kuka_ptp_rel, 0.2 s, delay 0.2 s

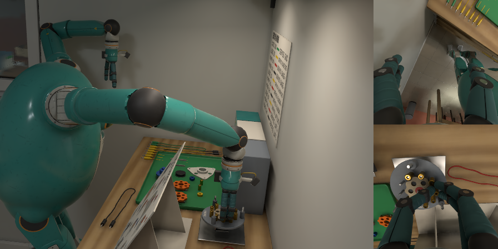R joints 100 91 -106 94 -77 68 -46, 444 -475 85, -2 -4 -100, -43 -90 5, 1, tips 0 -9 146, 12 5 145, -12 12 147. L joints 87 123 -49 132 -55 96 -53, 253 375 298, 0 0 -100, 0 -100 0, 126, tips 0 75 145, 12 -74 147, -12 -74 147. Torso joints 467. Base. Camera -59 -1386 691, 35 88 -31, 94 -34 7

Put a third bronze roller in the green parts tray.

R: PTP_REL {A1 1.66, A2 0.00, A3 1.30, A4 0.14, A5 0.41, A6 2.79, A7 0.73}
R: GRIP(0.0)
L: PTP_REL {A1 -0.02, A2 -0.07, A3 0.01, A4 -0.04, A5 -0.03, A6 0.02, A7 0.03}
